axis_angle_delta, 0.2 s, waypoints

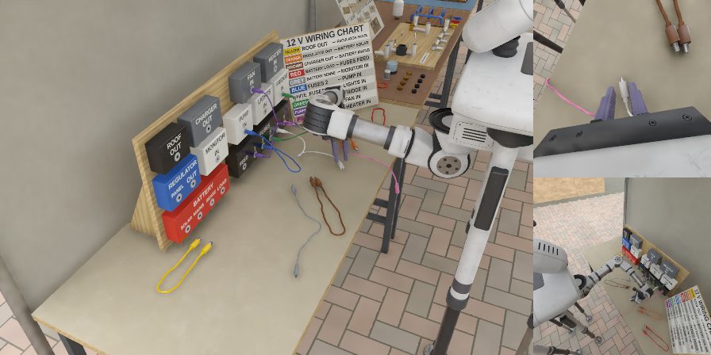R 606 -192 36, -31 40 -86, 78 62 0, 24. Base. Camera 145 1166 1051, 39 -69 -61, -88 -46 -4

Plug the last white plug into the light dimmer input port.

position: -0.1 0.2 -1.4; rotation: 0.00 0.00 -1.00 0.5
base: 0.0 0.0 0.0
